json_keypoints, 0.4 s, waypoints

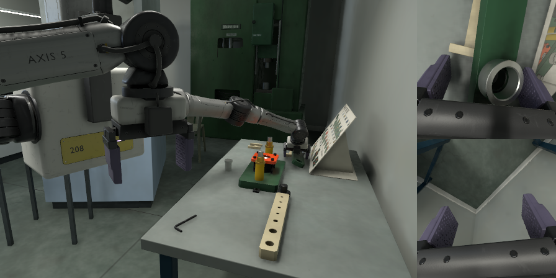R 504 -125 1139, 0 0 -100, 30 96 0, 94. L 219 953 847, -25 48 -84, 89 45 0, 94. Base. Camera 842 -364 1288, -66 71 -26, 73 68 1
{"right": {"points": [503.9, -125.4, 1258.6, 487.2, -179.9, 1138.6, 521.0, -71.0, 1138.6]}, "left": {"points": [248.6, 895.2, 947.5, 269.7, 979.2, 846.8, 168.1, 927.5, 846.9]}, "base": [0.0, 0.0, 0.000]}

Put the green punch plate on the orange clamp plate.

{"right": {"points": [503.4, -125.1, 1258.7, 486.7, -179.6, 1138.7, 520.5, -70.7, 1138.7]}, "left": {"points": [232.5, 889.2, 962.0, 253.6, 973.2, 861.3, 152.0, 921.5, 861.4]}}
